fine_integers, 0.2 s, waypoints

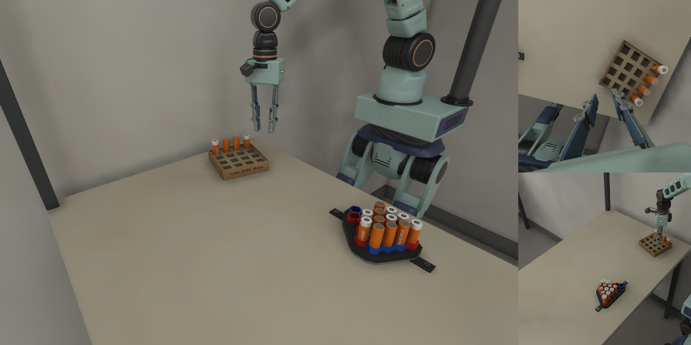R 444 -171 147, 0 1 -100, 52 -85 0, 32. Base. Camera 978 472 462, -54 -68 -50, -78 62 0
44400,-17130,14704,-30192,-8523,-93,3212,0,0,0

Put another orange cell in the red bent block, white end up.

43838,-22602,14304,-30263,-8522,-47,3212,2,-2,-1
